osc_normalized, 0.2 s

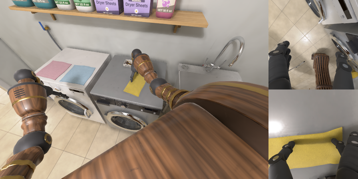R 699 -391 18, 6 2 -100, 54 -84 2, 105, tips 0 -63 144, 23 100 132, 0 60 147, -23 103 129. L 699 237 90, 0 0 -100, 0 -100 0, 126, tips 0 76 145, 23 -74 147, 0 -74 147, -23 -74 147. Camera 115 -38 675, 54 -32 -78, -51 -86 0

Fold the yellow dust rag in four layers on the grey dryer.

[0.000, 0.000, 0.000, 0.000, 0.000, 0.000, -0.84, 0.000, -0.010, 0.004, 0.000, 0.007, 0.000, 0.000, 0.010, 0.001, 0.000, 0.000, 0.000, 0.000, 0.000, 0.000, 0.000, 0.000, 0.000, -1.00, 0.000, 0.000, 0.000, 0.000, 0.000, 0.000, 0.000, 0.000, 0.000, 0.000, 0.000, 0.000]
